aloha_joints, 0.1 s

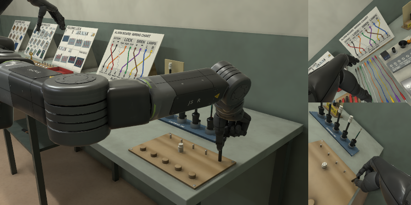R joints 91 90 -82 81 112 -59 -30, 464 -558 857, -2 8 -100, 96 29 0, 0, tips 15 37 124, 16 57 126, 6 44 70, -9 40 62, -21 39 56. L joints 114 71 -57 108 87 -104 35, 438 360 1104, 0 0 -100, -100 0 0, 96, tips 15 12 123, 21 -106 124, 4 -106 125, -13 -107 122, -28 -104 102. Torso joints 181. Base. Camera -113 -926 1197, 64 70 -32, 74 -68 0
[1.986, 1.241, -0.987, 1.892, 1.515, -1.807, 0.607, 1.00, 0.015, 0.012, 0.123, 0.021, -0.106, 0.124, 0.004, -0.106, 0.125, -0.013, -0.107, 0.122, -0.028, -0.104, 0.102, 1.596, 1.576, -1.433, 1.419, 1.960, -1.026, -0.529, 0.00, 0.015, 0.037, 0.124, 0.016, 0.057, 0.126, 0.006, 0.044, 0.070, -0.009, 0.040, 0.062, -0.021, 0.039, 0.056, 0.181, 0.000, 0.000, 0.000]

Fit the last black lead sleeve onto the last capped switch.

[1.986, 1.241, -0.986, 1.892, 1.515, -1.807, 0.607, 1.00, 0.015, 0.012, 0.123, 0.021, -0.106, 0.124, 0.004, -0.106, 0.125, -0.013, -0.107, 0.122, -0.028, -0.104, 0.102, 1.621, 1.576, -1.398, 1.419, 1.938, -1.079, -0.504, 0.00, 0.016, 0.043, 0.122, 0.017, 0.051, 0.123, 0.006, 0.044, 0.067, -0.010, 0.041, 0.060, -0.021, 0.040, 0.054, 0.181, 0.000, 0.000, 0.000]
